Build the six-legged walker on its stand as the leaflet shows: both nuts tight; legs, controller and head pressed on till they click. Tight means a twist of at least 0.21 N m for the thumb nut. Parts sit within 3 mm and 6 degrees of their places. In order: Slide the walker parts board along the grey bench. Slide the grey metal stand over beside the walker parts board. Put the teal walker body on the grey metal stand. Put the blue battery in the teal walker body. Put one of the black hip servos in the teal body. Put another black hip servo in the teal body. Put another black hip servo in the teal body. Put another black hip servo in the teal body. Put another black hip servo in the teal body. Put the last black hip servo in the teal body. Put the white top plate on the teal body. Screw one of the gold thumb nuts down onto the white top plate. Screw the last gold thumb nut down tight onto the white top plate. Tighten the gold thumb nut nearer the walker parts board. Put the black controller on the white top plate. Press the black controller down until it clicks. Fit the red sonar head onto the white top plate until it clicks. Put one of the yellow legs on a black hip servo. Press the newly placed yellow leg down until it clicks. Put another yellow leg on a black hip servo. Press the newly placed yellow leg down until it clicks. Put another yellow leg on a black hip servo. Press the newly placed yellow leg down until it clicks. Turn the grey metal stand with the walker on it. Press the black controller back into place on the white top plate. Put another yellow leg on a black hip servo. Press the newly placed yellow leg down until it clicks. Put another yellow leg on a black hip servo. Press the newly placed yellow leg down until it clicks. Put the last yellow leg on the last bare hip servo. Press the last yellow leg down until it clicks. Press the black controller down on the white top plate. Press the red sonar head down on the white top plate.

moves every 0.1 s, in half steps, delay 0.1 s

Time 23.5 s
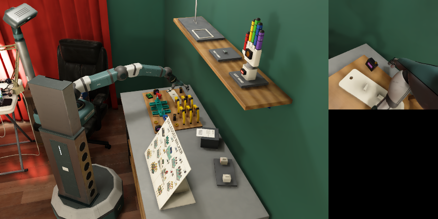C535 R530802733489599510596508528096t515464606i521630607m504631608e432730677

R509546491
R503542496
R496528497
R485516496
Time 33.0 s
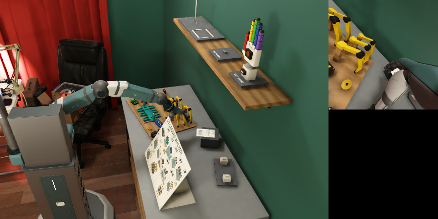C535 R527788616502600495596500528096t515482620i521612621m504612622e417708589

R499560497
R500542500
R500522500
hold
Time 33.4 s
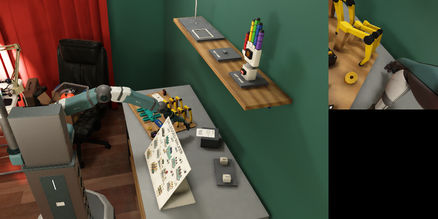C535 R527801616502600495596499528096t515482620i521612621m504612622e420714589

hold
hold
hold
R497516501502502501500
R494532504
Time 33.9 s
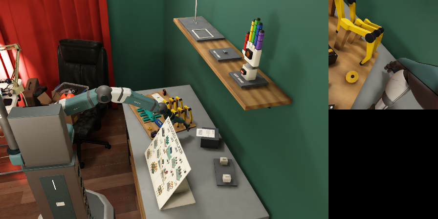C535 R527802616502600495596499528096t515482620i521612621m504612622e420715589

R493542506502502501500
R493538506503504499500
R490526513504502500500
R486512523
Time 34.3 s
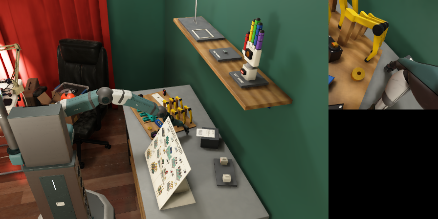C535 R526810617502600497597499526096t515482620i521612621m504612622e421718590

R485502526504500502500
R484498528504500502500
R483498532504500502500t505499500
R482500534504502502500t511497500
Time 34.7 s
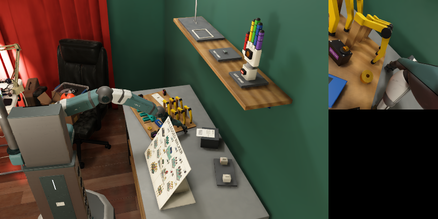C535 R524811621501600499597499526096t506485620i521612621m504612622e420717592

R483500530504502502500t513497500
R484498528504502502500t514497500
R483498530504502502500t515497500
R483498530504502502500t515498500
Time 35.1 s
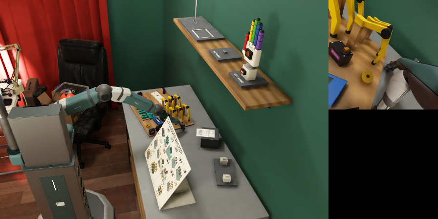C535 R520812628501600502597499526096t509483619i521612621m504612622e419715595

R484498528504502502500t514498500
R484498528506502502500t513499500
R484498528
R485498531506502502500
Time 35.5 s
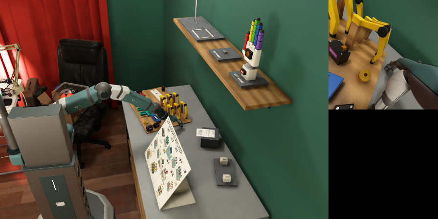C535 R516812635500600505597499526096t515482620i521612621m504613622e418714598

R485498531t509499500m501499501
R483498530506502502500
R484498528
R483498530506502502500t508499500
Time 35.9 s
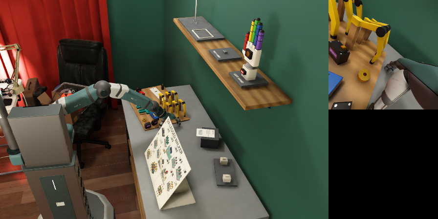C535 R513811642500600508597498526096t517482620i521612621m504613622e416713600

R483498530t508499500m500498500
R483498530505502504500t509499500
R486498529t508500500
R487498527504502502500
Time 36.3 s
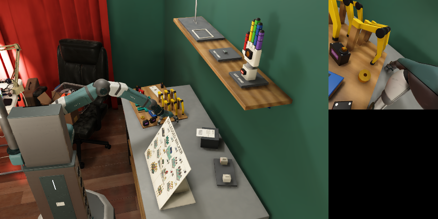C535 R509811648499599511597498526096t516482620i521612621m504611622e415712603

R491498516
R498498506501502503500t507500499
Rm500501500
hold
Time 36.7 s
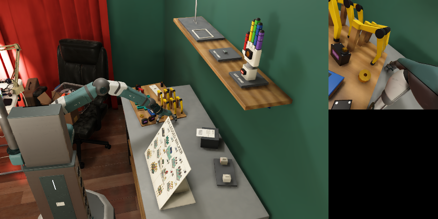C535 R508811652498599512597498526096t516482620i521612621m504611622e414711605

hold
R507496488500502500500t506497499i500501499m500502499
R512486477498502499500m500502499
R508464480
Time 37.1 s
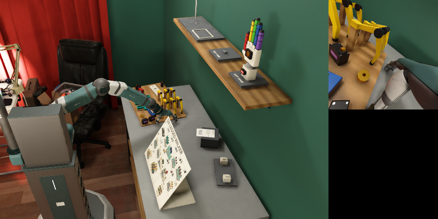C535 R508811651499599512597498525096t520481619i521612620m504613622e414711604

R500440489t497500500
R488418493t494501500
R473408491
R461404495
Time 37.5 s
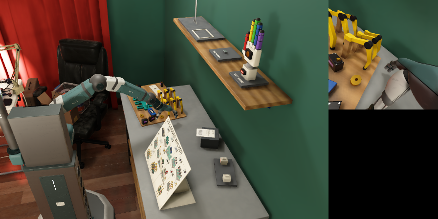C535 R507797648499599512597498525096t518481619i521613620m504614621e411704602

R450408501499498502500
R435424517499494502500t499500500
R421442535499488502500
R414464551497484501500
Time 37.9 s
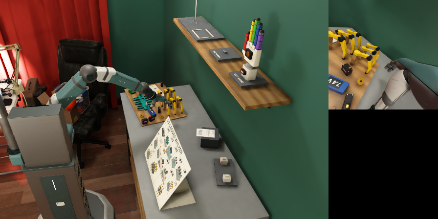C535 R495779650499599512596498528096t516481619i521613620m504614621e401688599

R411482559497482501500
R410490563497482501500
R410492563499482502500
R408490562500480500500
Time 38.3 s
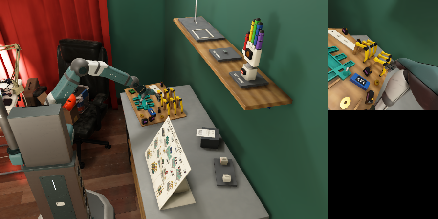C535 R477775662497599510592498540096t515481619i521613620m504614621e390679601

R404490560498480499500
R403490558497480501500
R403492553497480501500
R400492550498480499500
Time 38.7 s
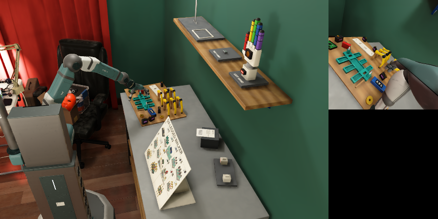C535 R457773673496600509584499553096t515481619i521613620m504614621e380674603

R397492546500480500500
R396492544500480500500
R397492540497478501500
R394492537497478501500
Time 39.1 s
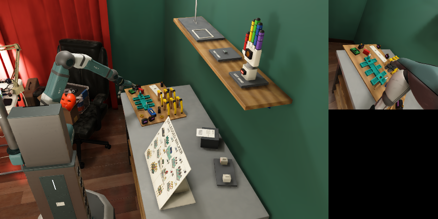C535 R435771682496600508575498566096t515481619i521613620m504614621e371669603

R391492533500478500500
R391492529500478500500
R390492526498478499500
R390492522498476499500
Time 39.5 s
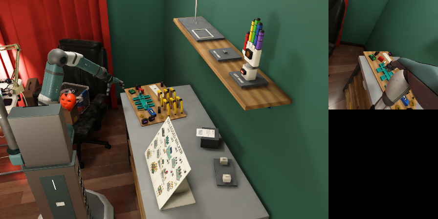C535 R413770688495600506563498577096t515481619i521613620m504614621e362666602

R389492517498476499500
R386494514498476499500
R386494510499476502500
R387494506500476500500
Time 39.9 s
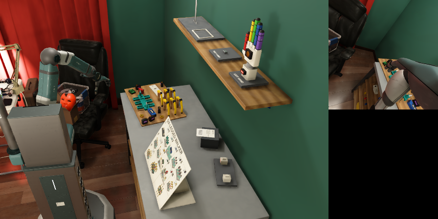C535 R390768691496600504548499588096t515481619i521613620m504614621e354663598

R386494503500474500500
R384494498498474499500
R386494493497474501500
R388494489500474500500
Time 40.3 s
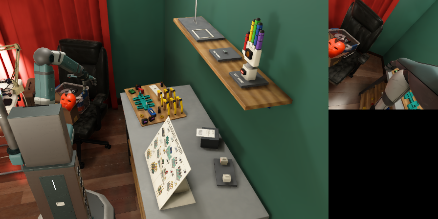C535 R367767690496600503531499595096t515481619i521613620m504614621e348661594

R386496484500474500500
R387496480500472500500
R388494478498472499500
R388496472497472501500
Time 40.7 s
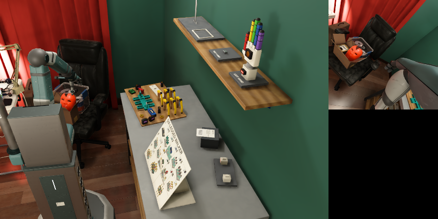C535 R345766686497600502511499599096t515481619i521613620m504614621e343659588

R388496467500472500500
R390496462500472500500
R392496458500470500500
R394498452500470500500
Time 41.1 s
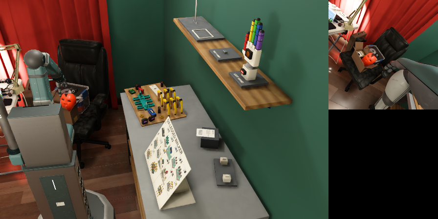C535 R323765679497600501490499599096t515481619i521613620m504614621e341658582

R396496449500470500500
R397496445500470500500
R399498441498470499500
R401498436498468499500
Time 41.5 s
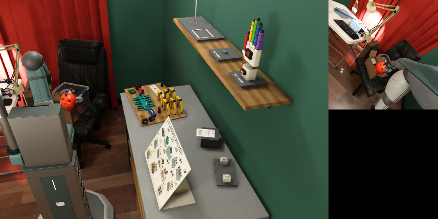C535 R303765668498600500468499595096t515481619i521613620m504614621e340658577

R405498431500468500500
R407498425499468502500
R410498424499468502500
R413498421500468500500
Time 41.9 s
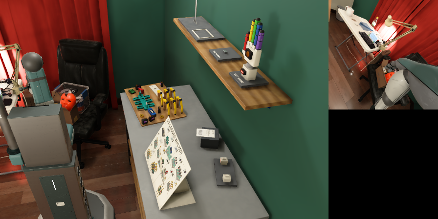C535 R284764654499600500446500584096t515481619i521613620m504614621e341658573

R419500417498468499500
R422500410498468499500
R426500407499466502500
R428498406499466502500
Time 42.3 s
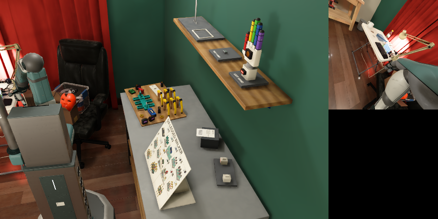C535 R269764637500600500428500569096t515481619i521613620m504614621e343658571

R435498406499468502500
R443500412497472501500
R452500422497476501500
R462500439499482502500
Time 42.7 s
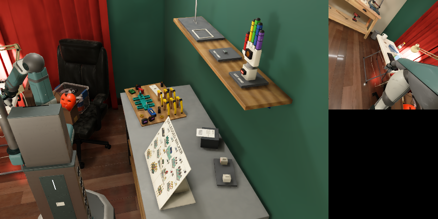C535 R257764619501600500414500551096t515481619i521613620m504614621e344658571

R472498456499486502500
R485498474
R492500488
hold
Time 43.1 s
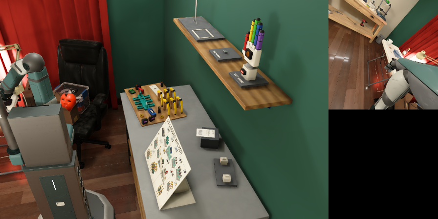C535 R253764612500600500410500544096t515481619i521613620m504614621e343658572

hold
hold
hold
B499500500
B496500501
